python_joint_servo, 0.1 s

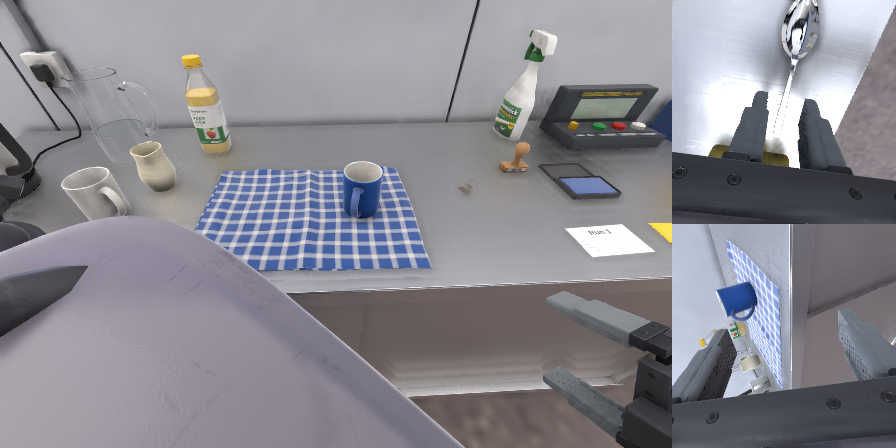R joints 49 49 -61 132 -126 43 105, 397 -37 93, 40 78 -47, -21 -43 -88, 94. L joints 90 145 -93 94 -91 88 -94, -16 676 37, -1 1 -100, -69 -72 0, 30. Torso joints 380. Head 42 43. Camera 120 56 409, 54 49 -68, 67 -74 0
right.servo_j([0.862, 0.855, -1.069, 2.297, -2.195, 0.753, 1.831])
right.gripper.move(0.094)
left.servo_j([1.577, 2.525, -1.614, 1.640, -1.588, 1.531, -1.645])
left.gripper.move(0.030)
torso.move(0.380)
head.move(0.734, 0.750)

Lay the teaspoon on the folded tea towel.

right.servo_j([0.860, 0.855, -1.070, 2.297, -2.196, 0.752, 1.830])
left.servo_j([1.594, 2.525, -1.660, 1.641, -1.604, 1.496, -1.642])
head.move(0.735, 0.748)
